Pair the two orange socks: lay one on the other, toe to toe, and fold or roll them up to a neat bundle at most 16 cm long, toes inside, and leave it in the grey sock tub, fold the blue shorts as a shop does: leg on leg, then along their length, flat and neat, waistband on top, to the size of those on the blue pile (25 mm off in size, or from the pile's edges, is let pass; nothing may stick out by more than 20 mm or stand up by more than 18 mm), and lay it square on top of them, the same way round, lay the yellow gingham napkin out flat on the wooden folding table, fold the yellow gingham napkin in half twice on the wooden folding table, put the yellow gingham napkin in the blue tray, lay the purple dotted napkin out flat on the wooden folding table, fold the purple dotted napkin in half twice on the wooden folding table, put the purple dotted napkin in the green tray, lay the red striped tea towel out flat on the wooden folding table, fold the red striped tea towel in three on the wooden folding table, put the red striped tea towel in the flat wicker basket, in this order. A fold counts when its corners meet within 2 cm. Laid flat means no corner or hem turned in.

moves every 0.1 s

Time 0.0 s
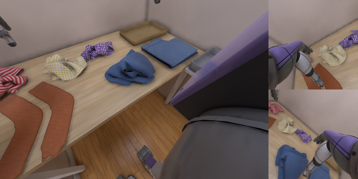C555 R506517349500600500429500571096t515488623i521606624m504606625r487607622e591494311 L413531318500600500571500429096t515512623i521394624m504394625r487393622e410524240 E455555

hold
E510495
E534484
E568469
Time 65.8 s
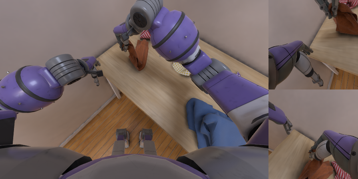C568 R489588339500600500430500571000t515537625i521549625m502547626r488547622e565571290 L454605313500600500512500401096t515511623i521396625m504396626r488395622e392568250 E500569

R515499518500495500500 L508492502
R514501517500495500500 L509492502
R513504517500495501500 L511494503
R513507517500494500500 L513494504
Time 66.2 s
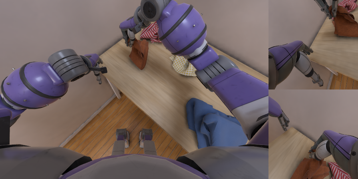C568 R495589347500600500424500565000t515537625i521549625m502547626r488547622e569569291 L459602314500600500512500401096t515511623i521396625m504396626r488395622e396571254 E500569

R513509518500494500500 L513493504
R512509517501495500500 L513493504
R511509516501495500500 L512494503
R511509515500495500500 L512494503
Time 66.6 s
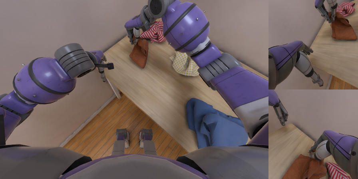C568 R500593354500600500419500559000t515537625i521549625m502547626r488547622e570567292 L464599315500600500512500401096t515511623i521396625m504396626r488395622e402574259 E500569

R509510514500496500500 L511495502
R508511513500497500500 L510496502
R507512512500497500500 L509497501
R507513511500497500500 L508497501
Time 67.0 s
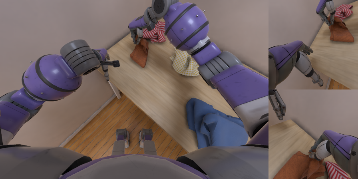C568 R503598359500600499416500554000t515537625i521549625m502547626r488547622e570566292 L468597316500600500512500401096t515511623i521396625m504396626r488395622e406576263 E500569

R507514511501497500500 L508497502
R507513511501497500500 L508497502
R506513510500497500500 L507498502
R505513509500498500500 L507498502
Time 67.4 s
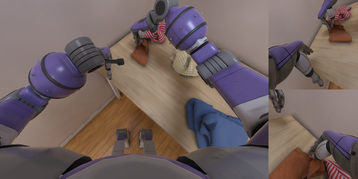C568 R506604364500600500414500551000t515537625i521549625m502547626r488547622e568566293 L472596317500600500512500401096t515511623i521396625m504396626r488395622e410577266 E500569

R505513507500498500500 L507498502
R504512505500498500500 L507499503
R503513505500498500500 L507500503
R503513504500498500500 L506500503
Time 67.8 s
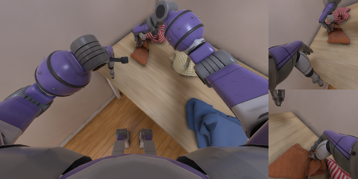C568 R507609366500600499412500548000t515537625i521549625m502547626r488547622e566566294 L474596318500600500512500401096t515511623i521396625m504396626r488395622e413578268 E500569

R503513504501498500500 L506500504e505499507
R503512504501498500500 L507500504e505498507
R502510503500498500500 L505500503
R502507502 L504500502
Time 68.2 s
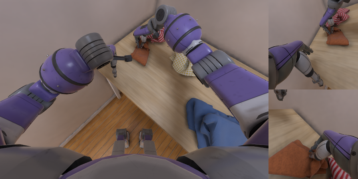C568 R508614368500600500411500545000t515537625i521549625m502547626r488547622e565566294 L477596320500600500512500401096t515511623i521396625m504396626r488395622e415578270 E500569

R501504501 L502500501
hold
R500500500
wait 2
R502502499
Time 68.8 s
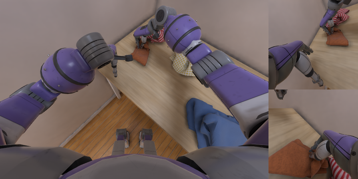C568 R509615368500600500411500545000t515537625i521549625m502547626r488547622e564567294 L477596320500600500512500401096t515511623i521396625m504396626r488395622e416578271 E500569

R504503498
R505503498
R505503499
hold
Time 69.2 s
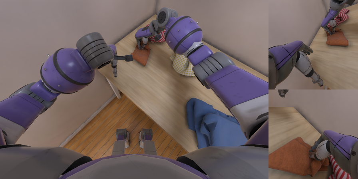C568 R511616367500600500411500546000t515537625i521549625m502547626r488547622e566567293 L477596320500600500512500401096t515511623i521396625m504396626r488395622e416578271 E500569

hold
hold
Rt503527488i498486493m502495496r499503500
Rt502507496i500504500m501509500r498516502
Rt500483500i500525502m501526501r497530502
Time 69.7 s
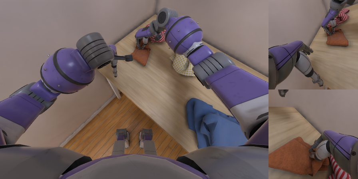C568 R511616367500600500411500546000t515540623i522553626m503554626r486558623e566567293 L477596320500600500512500401096t515511623i521396625m504396626r488395622e416578271 E500569

Rt500472501i499527501m500532501r500525500
Rt500472501i499520499m502523499r502514498
Rt500487499i499512498r502509498
Rm501504499
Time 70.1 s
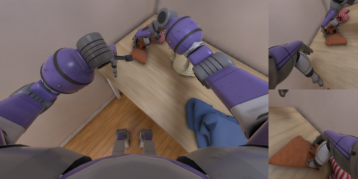C568 R511616367500600500411500546053t515512624i521580625m504581625r487580622e566567293 L477596320500600500512500401096t515511623i521396625m504396626r488395622e416578271 E500569

Rm500502500
hold
Rm499500500
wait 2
Rm501500500
R500498500
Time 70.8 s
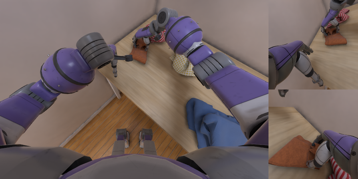C568 R511616367500600500411500546055t515512624i521582625m504582625r487583622e566567293 L477596320500600500512500401096t515511623i521396625m504396626r488395622e416578271 E500569

R500494500
R500488500
R501483500
R501480500
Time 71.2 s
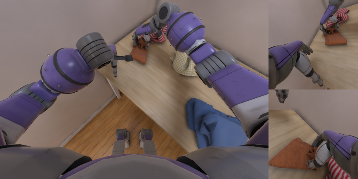C568 R511610367500600500411500545055t515512624i521582625m504582625r487583622e567566293 L477596320500600500512500401096t515511623i521396625m504396626r488395622e416578271 E500569

R501478500
R504479498500501500500
R510482494500503500500
R520485489499506500500e526499491
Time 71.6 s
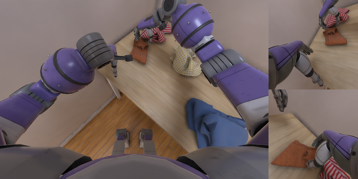C568 R514602365500600500412500548055t515512624i521582625m504582625r487583622e571564293 L477596320500600500512500401096t515511623i521396625m504396626r488395622e416578271 E500569

R529487484499509500500
R535488482500511500500
R538489481500511500500
R538490481499511500500
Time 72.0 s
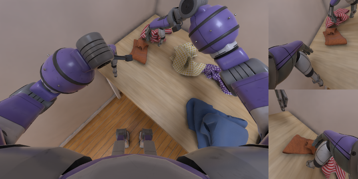C568 R529596358500600500421500562055t515512624i521582625m504582625r487583622e586565285 L477595320500600500512500401096t515511623i521396625m504396626r488395622e416578271 E500569

R537491481499511500500
R536491481499511500500
R537492480500511500500
R536494479500511500500
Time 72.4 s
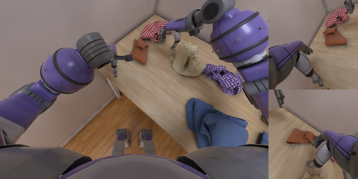C568 R545593349500600501433500574055t515512624i521582625m504582625r487583622e599564274 L477595320500600500512500401096t515511623i521396625m504396626r488395622e416578271 E500569

R536496479499511500500
R537497479499511500500
R536497480499510500500
R532498482500509500500
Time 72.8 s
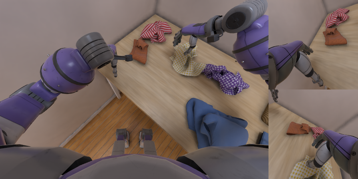C568 R560591341500600500445500584055t515512624i521582625m504582625r487583622e611560261 L477595320500600500512500401096t515511623i521396625m504396626r488395622e416578271 E500569

R525498485500507500500
R515499490499504500500
hold
R501500500
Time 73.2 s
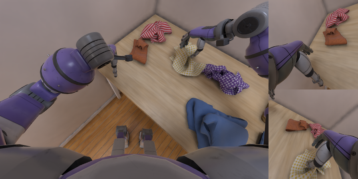C568 R566591337500600500450500586055t515512624i521582625m504582625r487583622e616556254 L477595320500600500512500401096t515511623i521396625m504396626r488395622e416578271 E500569

hold
hold
B500501496
B502503485
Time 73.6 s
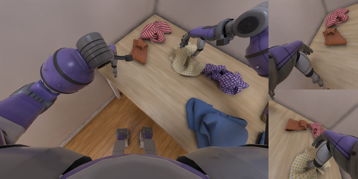C568 R566591337500600499450500586055t515512624i521582625m504582625r487583622e616556255 L477595320500600500512500401096t515511623i521396625m504396626r488395622e415578270 E500569

B504506470
B506509455
B508511442
B510512435
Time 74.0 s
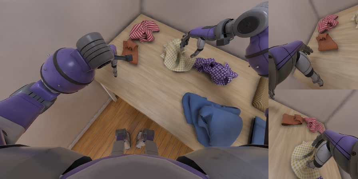C568 R566591337500600499450500586055t515512624i521582625m504582625r487583622e616556257 L477595320500600500512500401096t515511623i521396625m504396626r488395622e415578268 E500569

B510513431
B510513431
B509513433
B508511442
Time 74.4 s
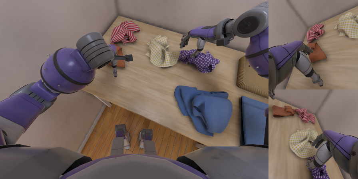C568 R566591337500600499450500586055t515512624i521582625m504582625r487583622e616556256 L477595320500600500512500401096t515511623i521396625m504396626r488395622e415578269 E500569

B506509453
B505506467
B503503483
hold
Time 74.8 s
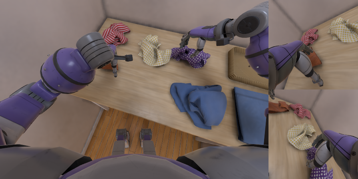C568 R566591337500600499450500586055t515512624i521582625m504582625r487583622e616556254 L477595320500600500512500401096t515511623i521396625m504396626r488395622e416578271 E500569

hold
hold
hold
hold
hold
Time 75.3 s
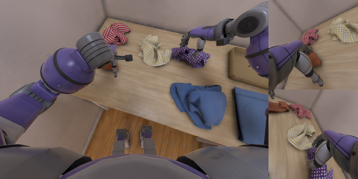C568 R566591337500600499450500586055t515512624i521582625m504582625r487583622e616556254 L477595320500600500512500401096t515511623i521396625m504396626r488395622e416578271 E500569

Le510513491
Le521523483
Le526526480
Le529524480
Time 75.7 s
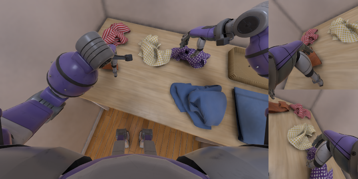C568 R566591337500600499450500586055t515512624i521582625m504582625r487583622e616556254 L477595320500600500512500401096t515511623i521396625m504396626r488395622e423586265 E500569

Le531522480
Le522514486
hold
hold
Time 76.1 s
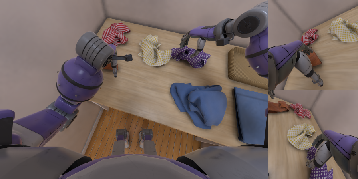C568 R566591337500600499450500586055t515512624i521582625m504582625r487583622e616556254 L477595320500600500512500401096t515511623i521396625m504396626r488395622e432592259 E500569

L494506505501503500500t500495501i500502501m500501500r500502500
L487512511502507500500t500489501i500507501m500507500r500507500
L479519516503512500500t500486500i500511500m500511499r500511500
L474523519504514500500t500489500i500511500m500511500r500511500
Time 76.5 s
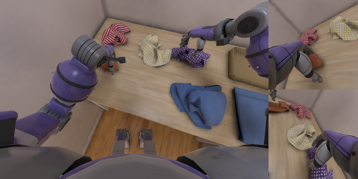C568 R566591337500600499450500586055t515512624i521582625m504582625r487583622e616556254 L472600324500600502502502400081t515500625i521405626m504403625r488402622e424591256 E500569

L475524518504513499500t500489500i500509499m500512500r500511500
L480521515503510499500t500493500i500511500m500512500r500511500
L488517509502506500500t500494500i500510500m500511500r500511500
L495514504501503500500t500496500i500505500m500505500r500505500
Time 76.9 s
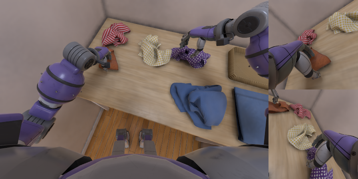C568 R566591337500600499450500586055t515512624i521582625m504582625r487583622e616556254 L464609330501600506487506401057t515489624i521418626m504418625r488417622e414588249 E500569

L499513501i500501500m500501500r500503500
L500512501t501489499i500505499m500502499
L500511501t500501500i500501500m500501500
L500511500t500493500i500505500m500504500
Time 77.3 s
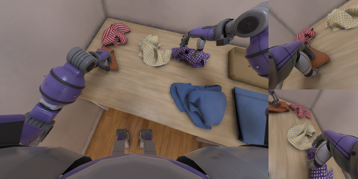C568 R566591337500600499450500586055t515512624i521582625m504582625r487583622e616556254 L463614331501600506487506401046t515482624i521422625m504420625r488420622e414588247 E500569

L500512500t500504500i500498500m500500501
L499512500i500498500
L499509500t500504500m500499500
L500507500
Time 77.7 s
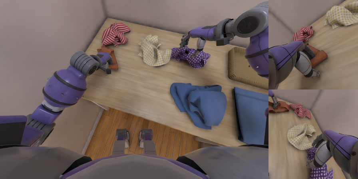C568 R566591337500600499450500586055t515512624i521582625m504582625r487583622e616556254 L463619331501600507486507401049t515485624i521421625m504422625r488420622e414589246 E500569

L500505500500500500500m500499500
hold
Lm500498501
hold
Lt500497500i500502500m500501501r500503500
Lt500495500i500505500m500504501r500505500
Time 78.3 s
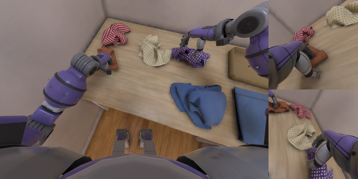C568 R566591337500600499450500586055t515512624i521582625m504582625r487583622e616556255 L463619331501600508486508401048t515485624i521422625m504422625r488421622e414589245 E500569

L500503501t500495500r500505500
L500503502t500495500i500505500m500504500r500505500
L500503502t500496500i500505500m500505500r500505500
L500503502t500496500i500505500r500505500
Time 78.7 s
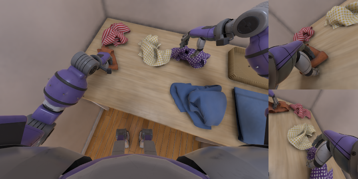C568 R566591337500600499450500586055t515512624i521582625m504582625r487583622e616556254 L463619332501600508486508401037t515479624i521427625m504427625r488427622e415589246 E500569

L500503502t500496500i500505500m500504501r500506500
Lt500496500i500505500m500504501r500506500
L500503500t500496500i500505500m500504501r500506500
Lt500496500i500505500m500505500r500506500
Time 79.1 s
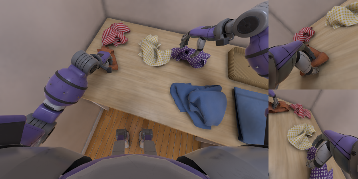C568 R566591337500600499450500586055t515512624i521582625m504582625r487583622e616556254 L464619333501600508486508401028t515475624i521432626m504432625r488434622e415589247 E500569

Lt500495500i500506500m500505500r500506500
L499503499t499495500i500506500m500505500r500506500
Lt499495500i500506500r500506499
Lt500495500i500507500m500504501r500506499
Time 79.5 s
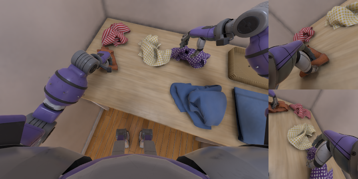C568 R566591337500600499450500586055t515512624i521582625m504582625r487583622e616556254 L464619333501600508486508401017t515469625i521437626m504437625r488441622e415589247 E500569

Lt500495500i500507500m500504501r500506500
Lt500494500i500508499m500505500r500505500
Lt500494500i500509499m500505500r500506500
Lt500493499i500508499m500505500r500506499
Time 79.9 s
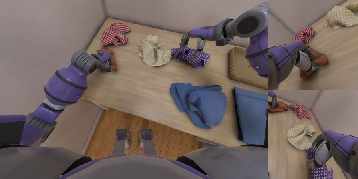C568 R566591337500600499450500586055t515512624i521582625m504582625r487583622e616556254 L463618333501600508486508401008t515465625i521443627m504442625r488447622e415589247 E500569

Lt500492499i500503499m500505500r500506499
Lt500496499m500505500
Lt501489497i499508498m500502499r500502500
Lt502478492i498515495m500505497
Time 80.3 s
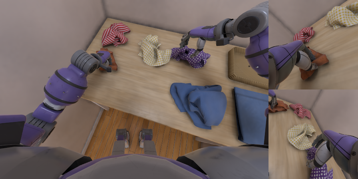C568 R566591337500600499450500586055t515512624i521582625m504582625r487583622e616556254 L463618333501600508486508401005t515465626i522444627m504445626r487452622e415589247 E500569

Lt503469487i498521492m500508496
Lt504466485i498521491m500508496
hold
Li499521491
Lm501508497
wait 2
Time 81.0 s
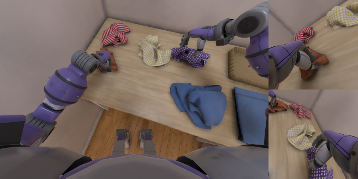C568 R566591337500600499450500586055t515512624i521582625m504582625r487583622e616556254 L463618333501600508486508401003t515464626i521446627m504446625r487452622e415589247 E500569

Lm500508496
hold
L500504499
L499501500
L498496501498499500500
L498490503498498500500
L498485504498497500500t504466485
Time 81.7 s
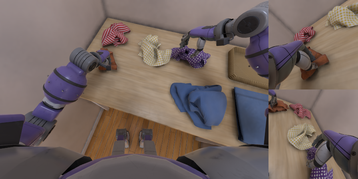C568 R566591337500600499450500586055t515512624i521582625m504582625r487583622e616556254 L463616334501600506488506401003t515464626i521446627m504446625r487452622e415589249 E500569

L498482506497496500500
L498482508497496501500i498522491
L497483512496495501500
L497484514494495500500
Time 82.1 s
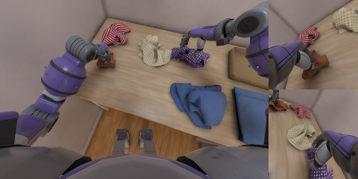C568 R566591337500600499450500586055t515512624i521582625m504582625r487583622e616556254 L462609337500600501494501400003t514464626i520447626m504446625r487452622e417587256 E500569

L497484516494494500500m501508496
L497485517494494500500
L497488514495495500500
L498491510497497501500
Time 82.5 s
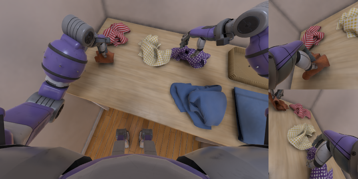C568 R566591337500600499450500586055t515512624i521582625m504582625r487583622e616556254 L461603343501600493502493400003t514464626i520447626m505446625r487452622e421584266 E500569

L499496505498498501500
hold
L500500500
hold
hold
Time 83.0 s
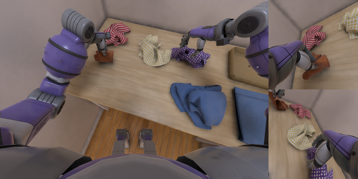C568 R566591337500600499450500586055t515512624i521582625m504582625r487583622e616556254 L460602344500600491504491400003t514464626i520447626m505446625r487452622e422584269 E500569

L499500505498499500500
L497501511496497499500
L496501517493494499500t505465484
L495502520491492499500
